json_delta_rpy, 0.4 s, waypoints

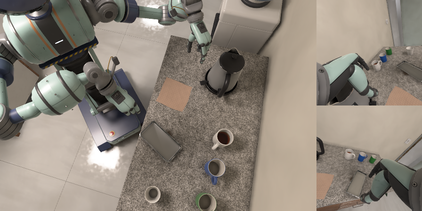R 481 136 302, -2 14 -99, 97 22 1, 38, tips 15 8 124, 15 79 125, 6 44 74, -10 40 66. L 414 474 309, 22 -22 -95, -97 -13 -19, 43, tips 15 -7 125, 16 -87 126, 6 -44 74, -10 -40 66. Camera 775 108 1089, -29 14 -95, 49 87 -2

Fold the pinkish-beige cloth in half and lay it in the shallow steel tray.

{"right": {"position": {"x": 23.3, "y": 42.7, "z": -73.2}, "rotation": {"roll": 8.4, "pitch": 1.3, "yaw": 10.7}, "grip": 0.27, "thumb": {"thumb_x": 0.0, "thumb_y": 5.7, "thumb_z": 0.1}, "index": {"index_x": 0.0, "index_y": -7.3, "index_z": 0.1}, "middle": {"middle_x": 0.0, "middle_y": 0.0, "middle_z": -0.1}, "ring": {"ring_x": 0.1, "ring_y": 0.3, "ring_z": 0.1}}, "left": {"position": {"x": 30.8, "y": -43.8, "z": -81.7}, "rotation": {"roll": -3.7, "pitch": -3.1, "yaw": 7.6}, "grip": 0.33, "thumb": {"thumb_x": 0.1, "thumb_y": -8.7, "thumb_z": -0.1}, "index": {"index_x": 0.0, "index_y": 9.5, "index_z": 0.0}, "middle": {"middle_x": 0.0, "middle_y": 0.0, "middle_z": -1.0}, "ring": {"ring_x": 0.0, "ring_y": 0.0, "ring_z": -0.1}}}
